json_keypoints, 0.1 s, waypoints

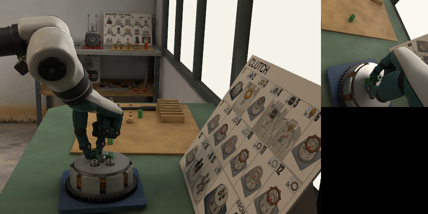R 454 -581 885, 1 -2 -100, 88 48 0, 5, tips 16 32 124, 16 58 126, 7 45 65, -10 42 58, -22 41 52. Base. Camera 248 -1247 1175, 44 85 -28, 89 -45 4
{"arm": {"points": [452.6, -577.7, 1005.0, 443.2, -586.5, 885.0, 464.9, -574.7, 885.0], "thumb": [16.0, 31.8, 124.0], "index": [16.1, 58.0, 125.8], "middle": [6.7, 45.0, 65.1], "ring": [-10.2, 42.2, 57.8], "little": [-21.9, 41.5, 52.2]}, "base": [0.0, 0.0, 0.000]}

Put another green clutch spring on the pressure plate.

{"arm": {"points": [452.2, -579.0, 1004.4, 445.2, -585.5, 884.3, 462.8, -576.0, 884.5], "thumb": [16.9, 38.8, 122.1], "index": [17.1, 50.8, 123.6], "middle": [6.7, 44.1, 66.3], "ring": [-10.3, 42.4, 58.3], "little": [-21.5, 41.0, 52.6]}, "base": [-0.8, -0.2, -0.001]}
